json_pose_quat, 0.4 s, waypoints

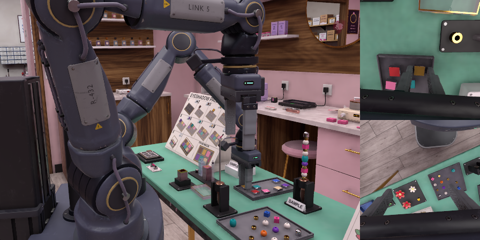R 323 -206 293, 0 0 -100, 0 100 0, 110. L 470 198 23, 0 1 -100, -25 97 1, 28. Base. Camera 134 -828 451, 12 97 -19, 99 -12 -2
{"right": {"position": [0.323, -0.206, 0.293], "rotation": [0.001, 0.000, -1.000, 0.000], "gripper": 0.110}, "left": {"position": [0.470, 0.198, 0.023], "rotation": [0.001, -0.124, 0.992, 0.003], "gripper": 0.028}, "base": [0.000, 0.000, 0.000]}

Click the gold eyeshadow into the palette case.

{"right": {"position": [0.323, -0.205, 0.293]}, "left": {"position": [0.470, 0.198, 0.029], "rotation": [0.003, -0.124, 0.992, 0.003], "gripper": 0.016}}
